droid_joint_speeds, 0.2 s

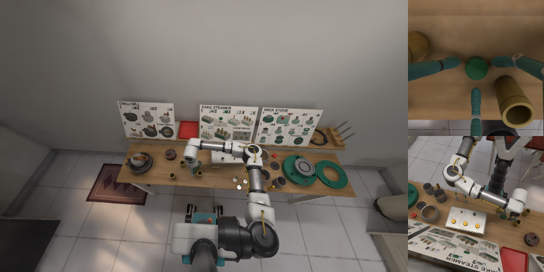R joints 81 12 -95 93 -102 83 23, 419 101 33, 0 0 -100, -51 -86 0, 52, tips 0 -33 200, 28 16 199, -28 16 199. Torso joints 363. Base. Camera 74 0 1075, 54 3 -84, 5 -100 0

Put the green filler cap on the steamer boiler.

[-0.01, 0.00, -0.01, 0.00, -0.01, -0.01, 0.00, 0.73, 0.000, 0.016, -0.002, -0.013, -0.008, -0.002, 0.014, -0.007, -0.002, 0.000, 0.000, 0.000, 0.00]
